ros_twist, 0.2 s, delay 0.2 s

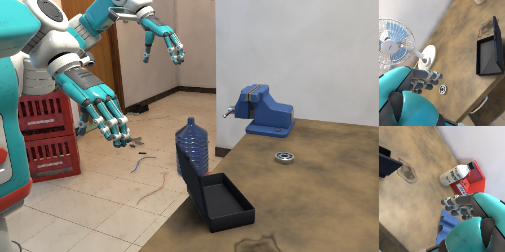R 297 51 202, 0 0 -100, 100 0 0, 63, tips 10 -8 81, 14 69 82, 3 70 83, -8 70 80, -19 69 68. L 226 322 265, 0 0 -100, -100 0 0, 63, tips 10 8 81, 14 -69 82, 3 -70 83, -8 -70 80, -19 -69 68. Camera 585 -243 347, -44 84 -33, 89 45 -4

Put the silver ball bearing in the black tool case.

right_twist: {linear: {x: 0.001, y: 0.001, z: -0.076}, angular: {x: 0.00, y: 0.00, z: 0.00}}
right_gripper: {position: 0.063}
right_thumb: {thumb_x: 0.000, thumb_y: 0.000, thumb_z: 0.000}
right_index: {index_x: 0.000, index_y: 0.000, index_z: 0.000}
right_middle: {middle_x: 0.000, middle_y: 0.000, middle_z: 0.000}
right_ring: {ring_x: 0.000, ring_y: 0.000, ring_z: 0.000}
right_little: {little_x: 0.000, little_y: 0.000, little_z: 0.000}
left_twist: {linear: {x: 0.003, y: 0.002, z: -0.076}, angular: {x: 0.00, y: 0.00, z: 0.00}}
left_gripper: {position: 0.063}
left_thumb: {thumb_x: 0.000, thumb_y: 0.000, thumb_z: 0.000}
left_index: {index_x: 0.000, index_y: 0.000, index_z: 0.000}
left_middle: {middle_x: 0.000, middle_y: 0.000, middle_z: 0.000}
left_ring: {ring_x: 0.000, ring_y: 0.000, ring_z: 0.000}
left_little: {little_x: 0.000, little_y: 0.000, little_z: 0.000}
